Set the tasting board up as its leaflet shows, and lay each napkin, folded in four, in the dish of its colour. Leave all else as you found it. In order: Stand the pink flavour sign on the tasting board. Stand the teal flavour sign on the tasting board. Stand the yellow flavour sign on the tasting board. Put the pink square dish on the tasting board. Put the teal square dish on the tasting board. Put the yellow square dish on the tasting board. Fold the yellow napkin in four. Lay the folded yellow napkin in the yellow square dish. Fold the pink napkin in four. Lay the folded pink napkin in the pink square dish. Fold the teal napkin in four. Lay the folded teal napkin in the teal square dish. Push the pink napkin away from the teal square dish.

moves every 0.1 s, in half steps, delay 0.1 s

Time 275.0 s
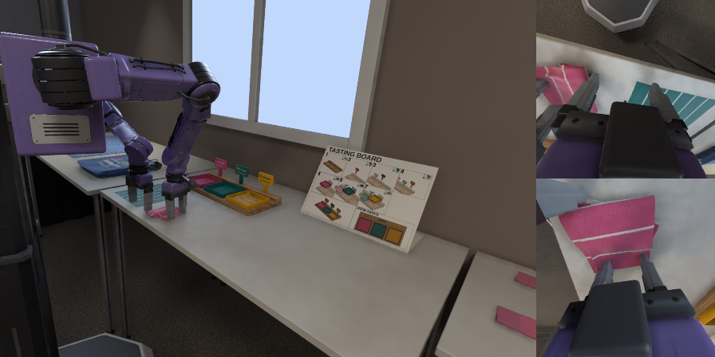C517 R422620497500600500544500590050e452503449 L385617507496600503420495559090e331542564

L505510497
L504508499
L502510500e494508493
Re505510495 L500508502e493506495
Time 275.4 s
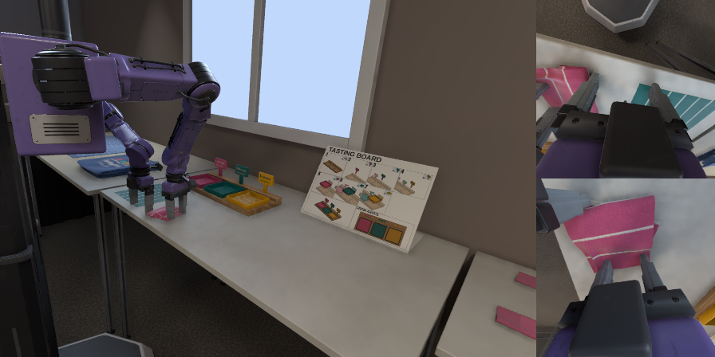C517 R422620497500600500543500590050e452503449 L386619506496600503420495559090e332543563

L500508502
L500508502
L500508502
hold
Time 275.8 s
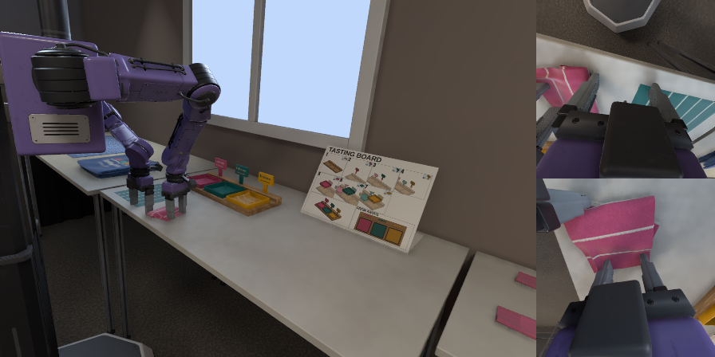C517 R422620497501600500543500590050e453504448 L386619506497600502420496559090e330543563

hold
R504506499
R505506497
R511506496500502502500
R515504493
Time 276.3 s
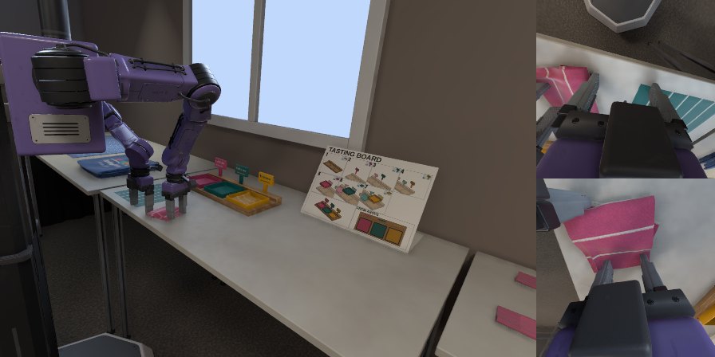C517 R422620497500600500543500590050e453504448 L386619506498600502420497559090e330543563

R520504490500504500500
R520506488500504500500
R520506488
R520506488500504500500
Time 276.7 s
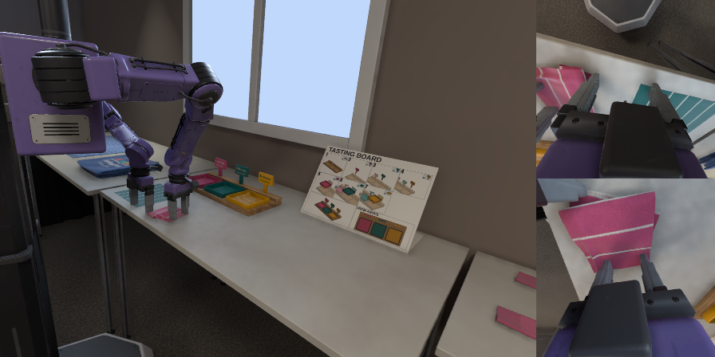C517 R424620495500600500545500589050e454504446 L386619506498600502420497559090e330543563

R522506487500504498500
R522506487500504498500
R522506489500504500500
R520506490500504500500
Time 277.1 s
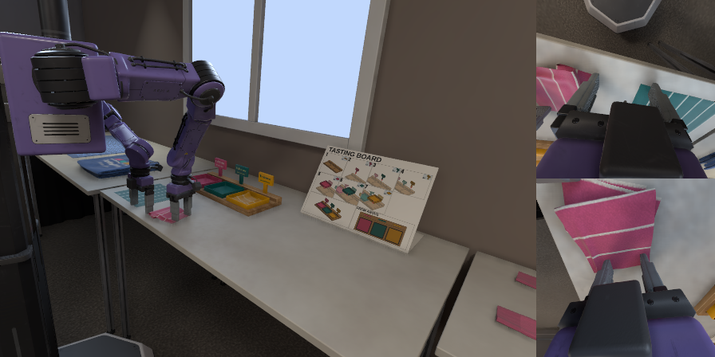C517 R428620493500600500547500588050e456503445 L386619506498600502420497559090e330543563

R517506492
R513508493
hold
hold
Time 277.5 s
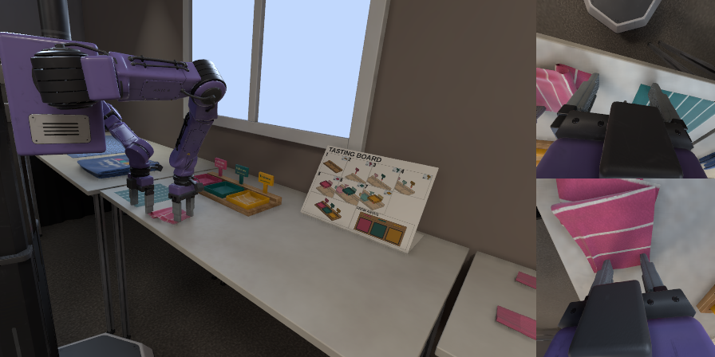C517 R430620492500600500549500587050e457502443 L386619506498600502420497559090e330543563

hold
R507508496500502500500
R509506494
R514506491500504500500
R518506490
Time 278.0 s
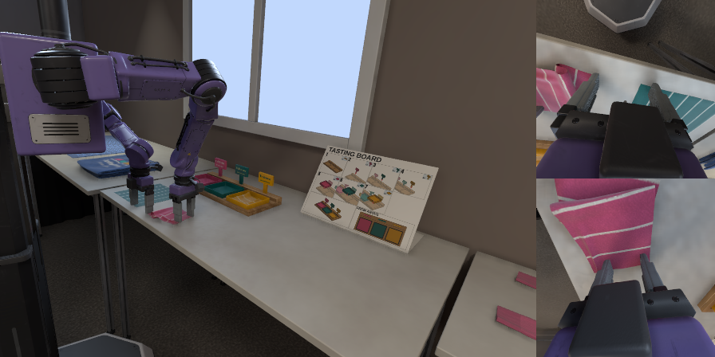C517 R430620492500600500549500587050e458502443 L386619506498600502420497559090e330543563

R522506487500504498500
R524506487500506498500
R525506484
R527506484500506500500
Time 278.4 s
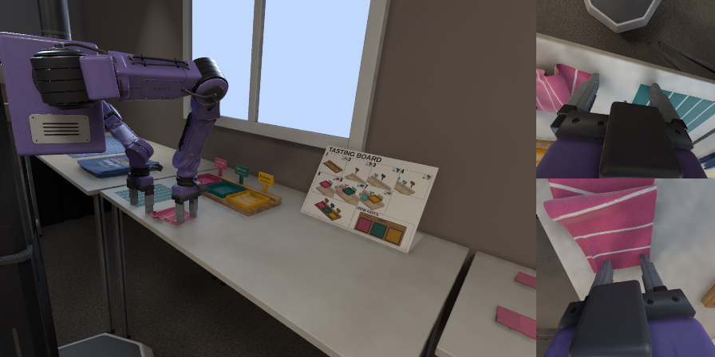C517 R433620489500600500552500585050e459501442 L386619506498600502420497559090e330543563

R527508484500506500500
R525508484500506500500e515504483
R525506484500506500500
R525506484
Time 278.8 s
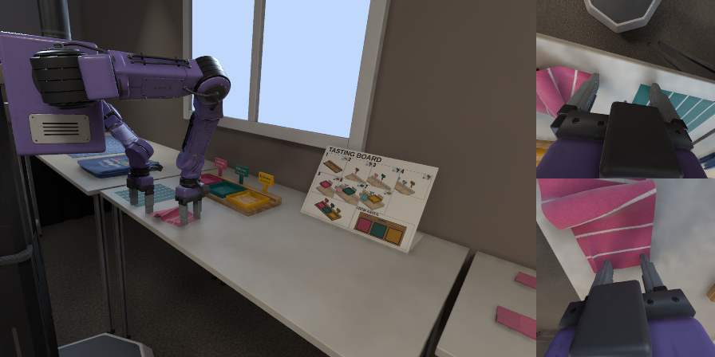C517 R437620487500600500555500584050e460500439 L386619506498600502420497559090e330543563

R526506486500506500500
R524504487
R520506488
R514506491500502498500
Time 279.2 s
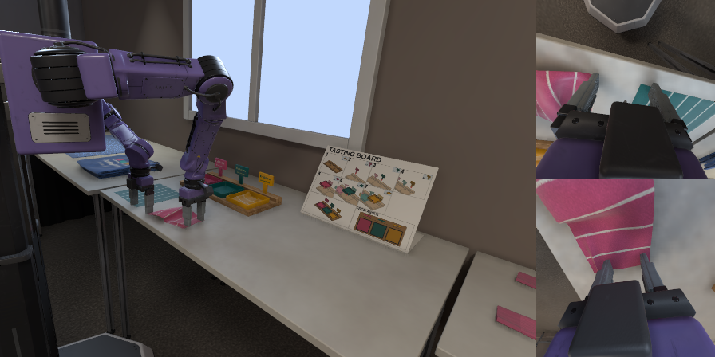C517 R441620485500600500557500582050e463500436 L386619506498600502420497559090e330543563

R509506494
hold
hold
R503506497500500500500
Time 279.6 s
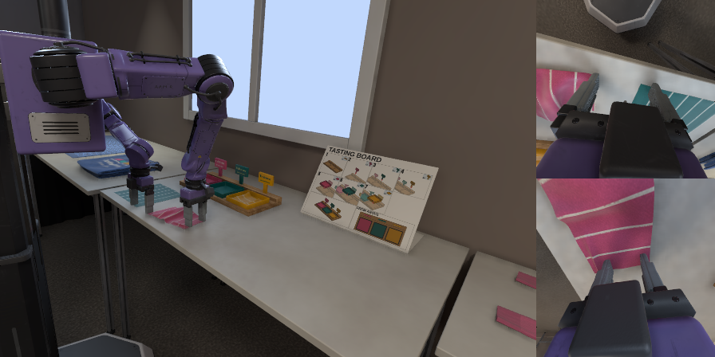C517 R442620484500600500558500582050e463500435 L386619506498600502420497559090e330543563

hold
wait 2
R505506497
R511506496500502500500
R515506493
